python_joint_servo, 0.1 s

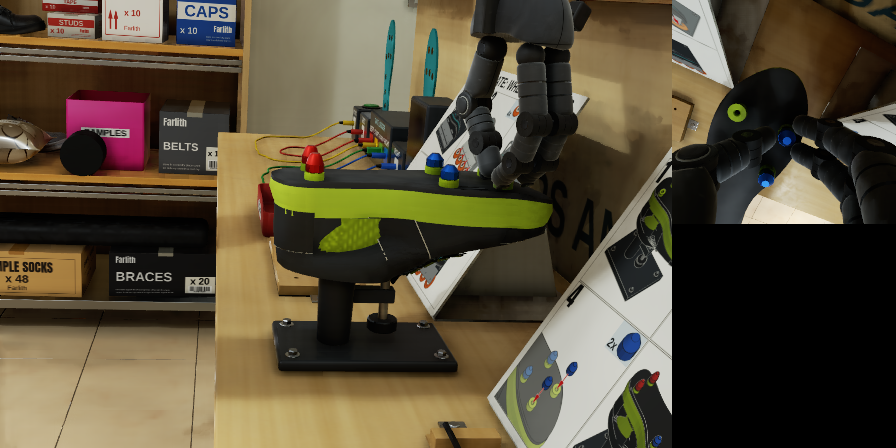R joints 152 19 -140 96 -63 54 -138, 751 -167 210, 0 1 -100, 37 -93 -1, 15, tips 0 -19 177, 15 18 178, -15 18 178. Torso joints 325. Base. Camera 473 -968 359, 14 96 -26, 99 -13 7
arm.servo_j([2.649, 0.331, -2.441, 1.670, -1.103, 0.944, -2.407])
arm.gripper.move(0.015)
arm.move_thumb(0.000, -0.019, 0.177)
arm.move_index(0.015, 0.018, 0.178)
arm.move_middle(-0.015, 0.018, 0.178)
torso.move(0.325)
base.move(0.000, 0.000, 0.000)

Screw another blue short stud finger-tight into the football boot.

arm.servo_j([2.649, 0.331, -2.440, 1.670, -1.103, 0.944, -2.407])
arm.gripper.move(0.009)
arm.move_thumb(0.000, -0.014, 0.177)
arm.move_index(0.015, 0.014, 0.178)
arm.move_middle(-0.015, 0.013, 0.178)
